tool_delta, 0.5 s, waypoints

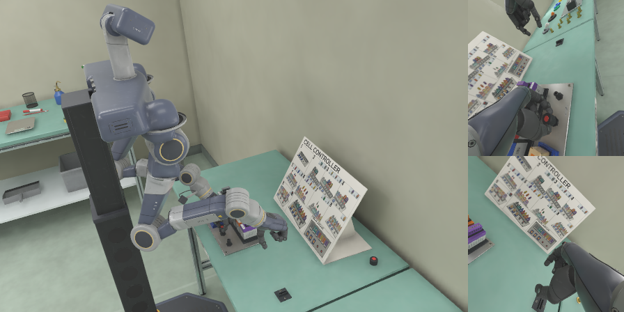R 42 843 939, 0 100 0, 89 0 46, 26, tips 15 19 124, 15 75 126, 6 43 74, -10 40 66, -21 39 60. L -136 944 1150, 2 100 2, -89 1 46, 6, tips 6 -30 125, 25 -58 125, 7 -44 70, -10 -42 62, -21 -40 57. Base. Camera 986, -5 49 87, 100 9 0

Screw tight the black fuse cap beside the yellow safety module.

R500500500t500500500i500500500m500500500r500500500l500500500 L499499500500500500501t494500500i505496500m500500500r500500500l500500500 B500500500
